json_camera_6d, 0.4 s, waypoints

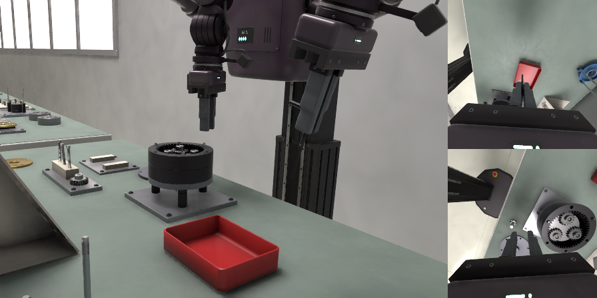R -38 -55 897, -3 98 22, -33 20 -92, 22. L 105 -34 487, -23 90 38, -66 14 -74, 5. Base. Camera 293, 4 -97 -22
{"right": {"position": [-0.038, -0.055, 0.897], "rotation": [0.942, 0.101, -0.319, -0.333, 0.196, -0.922], "gripper": 0.022}, "left": {"position": [0.105, -0.034, 0.487], "rotation": [0.717, 0.420, -0.556, -0.657, 0.143, -0.740], "gripper": 0.005}, "base": [0.000, 0.000, 0.000]}

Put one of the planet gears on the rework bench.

{"right": {"position": [-0.058, -0.037, 0.788], "rotation": [0.936, 0.118, -0.331, -0.348, 0.190, -0.918], "gripper": 0.022}, "left": {"position": [0.104, -0.034, 0.487], "rotation": [0.717, 0.420, -0.556, -0.658, 0.143, -0.740], "gripper": 0.000}, "base": [0.000, 0.000, 0.000]}
